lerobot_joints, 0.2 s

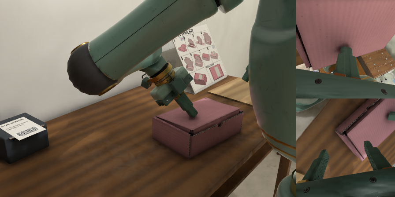R joints 80 42 -110 140 63 -70 -40, 281 -67 164, 15 40 -91, 16 89 42, 70. L joints 38 46 -60 106 115 -89 74, 317 133 95, -34 -52 -79, 15 -85 50, 0. Torso joints 390. Base. Camera -317 619 463, 81 -44 -38, -48 -88 0
{"right_j1.pos": 80.1, "right_j2.pos": 41.7, "right_j3.pos": -110.4, "right_j4.pos": 140.4, "right_j5.pos": 63.1, "right_j6.pos": -70.4, "right_j7.pos": -40.4, "right_grip.pos": 64, "left_j1.pos": 38.1, "left_j2.pos": 46.1, "left_j3.pos": -60.5, "left_j4.pos": 105.9, "left_j5.pos": 114.9, "left_j6.pos": -89.4, "left_j7.pos": 74.5, "left_grip.pos": 0, "t1.pos": 389.7, "forward.pos": 0.0, "left.pos": 0.0, "turn_left.pos": 0.0}

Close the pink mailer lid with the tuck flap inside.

{"right_j1.pos": 80.1, "right_j2.pos": 41.7, "right_j3.pos": -110.4, "right_j4.pos": 140.4, "right_j5.pos": 63.1, "right_j6.pos": -70.4, "right_j7.pos": -40.4, "right_grip.pos": 64, "left_j1.pos": 37.4, "left_j2.pos": 45.7, "left_j3.pos": -60.7, "left_j4.pos": 105.2, "left_j5.pos": 114.1, "left_j6.pos": -89.0, "left_j7.pos": 73.7, "left_grip.pos": 0, "t1.pos": 389.6, "forward.pos": 0.0, "left.pos": 0.0, "turn_left.pos": 0.0}
